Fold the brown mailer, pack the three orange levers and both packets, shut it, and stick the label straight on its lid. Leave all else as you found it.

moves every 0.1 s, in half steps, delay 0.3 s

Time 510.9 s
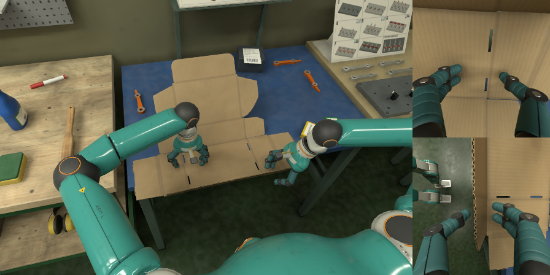C551 R563686361462593502473487595039t500471645i512527647m488527647e656621342 L488689372501600501403501475068t500541645i512458646m488454646e430630325

R484492551508480499500e476502527
R475484546512470497500e473502532
R468478538514464495500
R460478532513462490500
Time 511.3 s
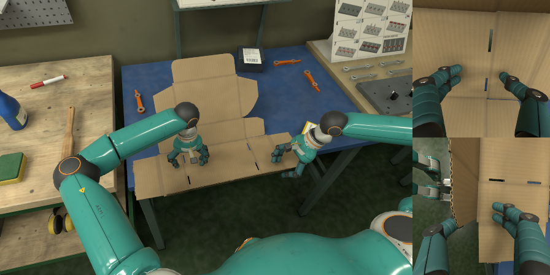C551 R566687369461592499467487594039t500471645i512527647m488528647e657622341 L488689372501600501403501475068t500541645i512458646m488454646e430630325

R452478526513462487500
R447482517511462486500t500502500
R444486510508460486500
R443490502507460485500
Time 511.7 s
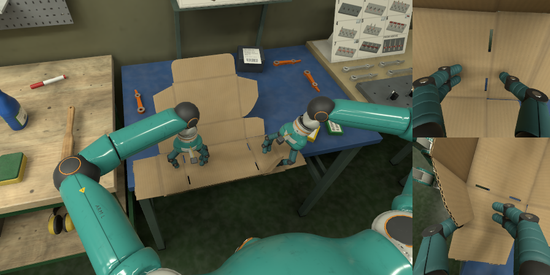C551 R557682377467595498440481578040t500470646i512527647m488528647e646623352 L488689372501600501403501475068t500542645i512458646m488454646e430630325

R444496495507462485500
R446500489505464486500
R446504481504464488500e434496527
R450508474503462487500
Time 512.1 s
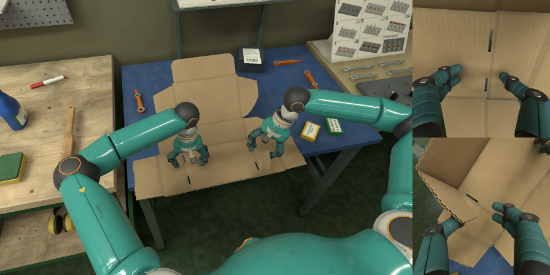C551 R547680378477597496420484558039t500471646i512527647m488528647e635624359 L488689372501600501403501475068t500542645i512458646m488454646e430630325

R453510469500462487500
R460514464500464490500
R466518462500464490500
R474520458500466493500
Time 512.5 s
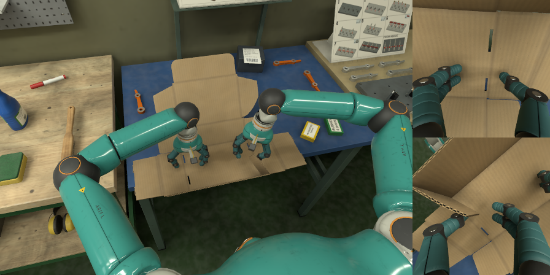C551 R536681372490599493405492530039t500471646i512527647m488528647e616624367 L488689372501600501403501475068t500542645i512458646m488454646e430630325

R480520454500470497500
R490496474502468504500
R499452512505456509500
R504438528504460511500
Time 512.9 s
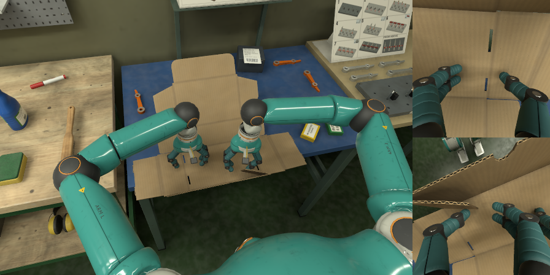C551 R530684364496600492400497508039t500471646i512527647m488528647e608625368 L488689372501600501403501475068t500542645i512458646m488454646e430630325

R501466518502478507500
hold
R499500502
hold
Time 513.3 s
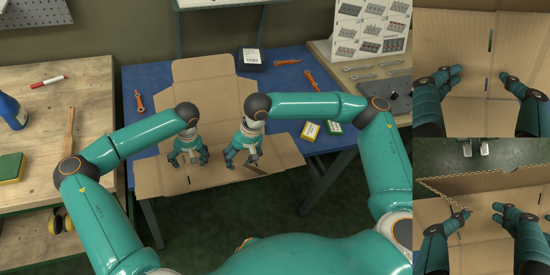C551 R530676365492599493402491481039t500471646i512527647m488528647e609623368 L488689372501600501403501475068t500542645i512458646m488454646e430630325

Rt500499500
R499502502
R498504503
Re497494500
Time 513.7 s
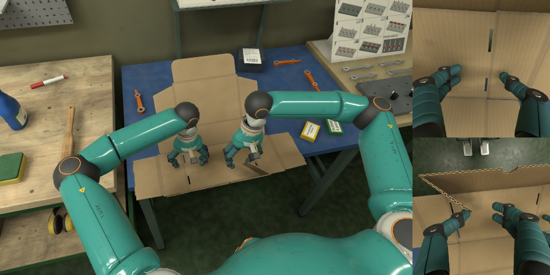C551 R530675365492599494402491480039t500471646i512527647m488528647e609623368 L488689372501600501403501475068t500542645i512458646m488454646e430630325

R496502502
Rt500501500
hold
R501496506500496500500
R513474520504476505500
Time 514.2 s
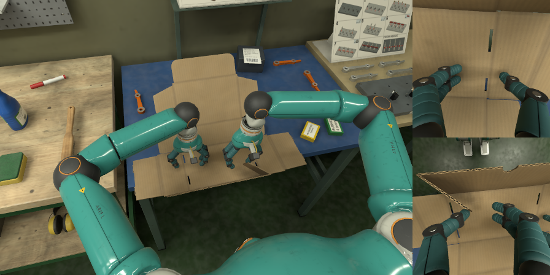C551 R530676365492600493402491480040t500471646i512527647m488528647e609622368 L488689372501600501403501475068t500542645i512458646m488454646e430630325

R525450537507456513500
R533442548508444516500
R537448551508442516500
R542466560509442515500
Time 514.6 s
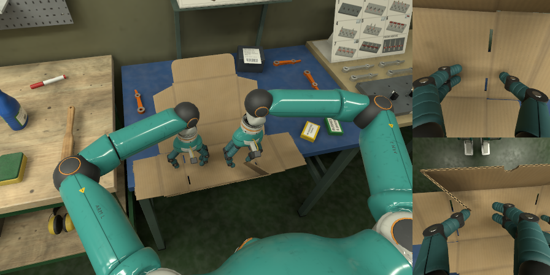C551 R531672368490599494406489468039t500471646i512527647m488528647e613620367 L488689372501600501403501475068t500542645i512458646m488454646e430630325

R552484570509442515500
R558504582507444513500e545510484
R561516588507446513500e534518488
R562522590509444515500e523524493
